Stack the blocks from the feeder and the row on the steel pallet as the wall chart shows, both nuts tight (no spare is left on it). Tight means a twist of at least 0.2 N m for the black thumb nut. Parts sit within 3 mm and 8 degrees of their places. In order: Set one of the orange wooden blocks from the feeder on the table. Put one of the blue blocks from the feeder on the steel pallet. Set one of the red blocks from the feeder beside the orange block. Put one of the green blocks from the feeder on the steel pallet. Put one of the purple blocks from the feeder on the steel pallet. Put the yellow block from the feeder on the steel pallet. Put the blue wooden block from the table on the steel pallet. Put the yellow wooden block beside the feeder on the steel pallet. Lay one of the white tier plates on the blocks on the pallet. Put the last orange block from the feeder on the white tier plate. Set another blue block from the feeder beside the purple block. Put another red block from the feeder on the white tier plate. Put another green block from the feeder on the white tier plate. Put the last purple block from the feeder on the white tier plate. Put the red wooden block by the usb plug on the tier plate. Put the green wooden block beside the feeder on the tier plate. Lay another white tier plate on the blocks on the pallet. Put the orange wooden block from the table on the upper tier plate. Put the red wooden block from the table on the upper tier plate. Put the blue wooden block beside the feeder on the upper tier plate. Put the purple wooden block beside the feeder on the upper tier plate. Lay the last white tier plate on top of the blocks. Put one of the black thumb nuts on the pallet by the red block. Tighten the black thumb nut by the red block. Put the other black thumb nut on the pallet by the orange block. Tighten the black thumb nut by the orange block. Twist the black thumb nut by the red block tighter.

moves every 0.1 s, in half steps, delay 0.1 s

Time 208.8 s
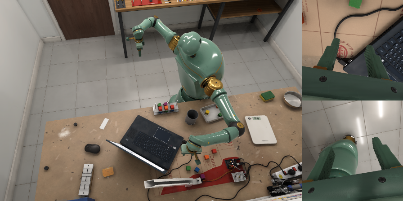C558 R475786547500600500484500599068e507753608 L556796330499600501400499499046e622754358

L513540428497504501500
L509542455e490500497
L504534478
hold
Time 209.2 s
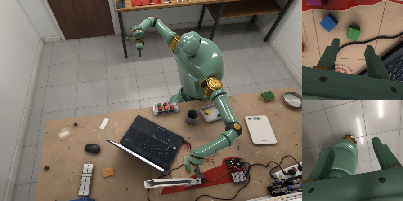C558 R475786547500600500484500599068e507753608 L558804317499600501400499501046e619755357

L501506498
hold
hold
L500516500500502500500
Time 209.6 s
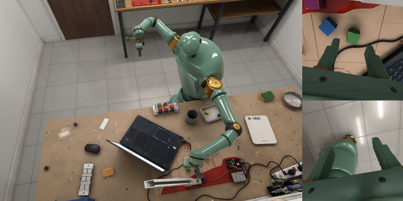C558 R475786547500600500484500599068e507752608 L558805316499600500400499501046e619755357

L502536501
L502550501500502500500
L501552503500504500500
L501542503
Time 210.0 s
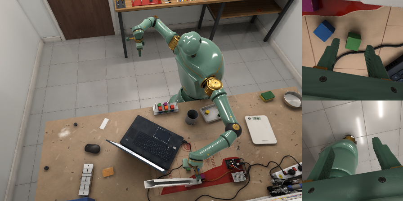C558 R475786547500600500484500599068e507752608 L558813317499600500400499503046e619756357

L499528502
L500512500
hold
hold
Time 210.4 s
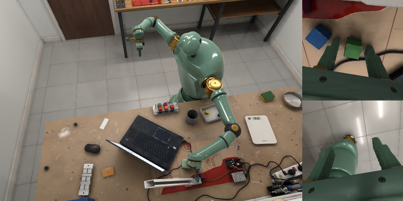C558 R475786547500600500484500599068e507752608 L558819317499600500400499504046e618758357

L500498500500500500460
L500498500500500500460
L500498500500500500460
L502500501500500500490
L502496501500500500490
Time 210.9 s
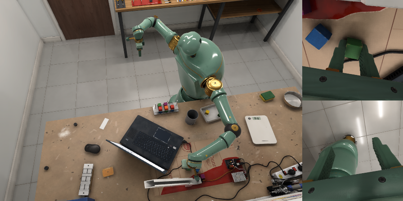C558 R475786547500600500484500599068e507752608 L558819317500600500400500504024e618758357

L499482502500500500490
L499466502
L500454500
L501448498
